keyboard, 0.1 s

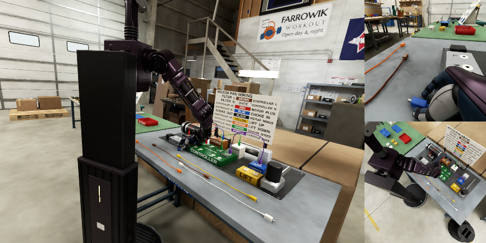R 21 451 1077, -51 77 -39, -60 0 80, 11, tips 13 23 105, 13 57 105, 5 36 62, -9 34 55, -18 32 50. Base. Camera 463, 2 24 97, 100 -8 0

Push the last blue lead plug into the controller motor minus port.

> s1 x6 thumb 0 3 0 index 1 -3 0
